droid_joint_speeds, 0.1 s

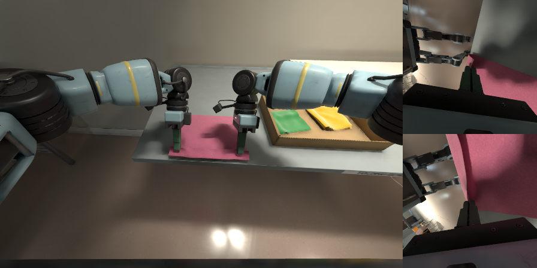R joints 128 22 -109 76 126 -95 -37, 491 -130 36, -55 3 -84, 84 -5 -55, 2. L joints 127 12 -107 65 -55 99 -43, 505 81 38, -54 3 -84, 84 -5 -54, 2. Torso joints 330. Base. Head 0 49. Camera 217 0 427, 66 0 -75, 0 -100 0

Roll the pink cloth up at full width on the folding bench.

[-0.23, -0.21, 0.04, -0.58, 0.19, -0.38, -0.28, 1.00, -0.24, -0.33, -0.02, -0.82, 0.16, 0.52, -0.34, 1.00, 0.000, 0.000, 0.000, 0.00, 0.00, 0.00]
